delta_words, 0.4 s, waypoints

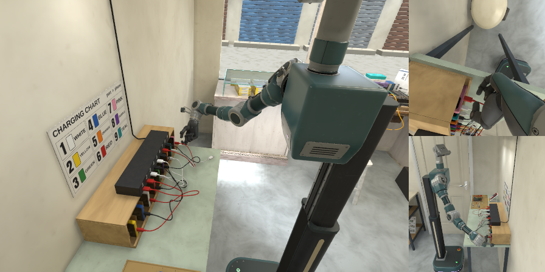R -104 678 1013, -49 11 -87, 15 99 4, 8, tips 16 31 106, 18 63 109, 7 45 62, -10 43 56, -22 41 51. Base. Camera 731, 2 54 84, 100 -3 0

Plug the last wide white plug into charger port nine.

R right 12 up 4 away 5 tipaway 0 close 1t501500500i500500499m500499509r500498506l500498504
